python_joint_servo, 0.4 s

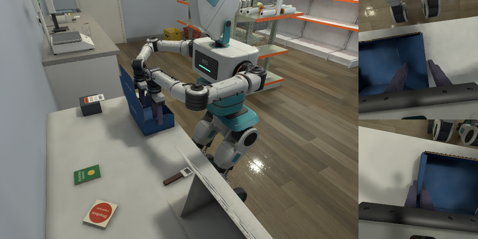R joints 84 60 -90 115 -95 86 -125, 410 -270 811, 1 -1 -100, 1 100 -1, 9. L joints 90 8 -90 91 91 -90 83, 412 -29 850, 0 1 -100, 1 100 1, 62. Torso joints 283. Base. Camera 748 871 1522, -38 -72 -58, -88 47 -1
right.servo_j([1.468, 1.053, -1.576, 2.003, -1.666, 1.509, -2.179])
right.gripper.move(0.009)
left.servo_j([1.578, 0.137, -1.578, 1.594, 1.581, -1.577, 1.445])
left.gripper.move(0.062)
torso.move(0.283)
base.move(0.000, 0.000, 0.000)

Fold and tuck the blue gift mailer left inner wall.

right.servo_j([1.450, 1.040, -1.590, 1.988, -1.671, 1.495, -2.181])
right.gripper.move(0.000)
left.servo_j([1.557, 0.132, -1.593, 1.579, 1.563, -1.563, 1.436])
torso.move(0.282)
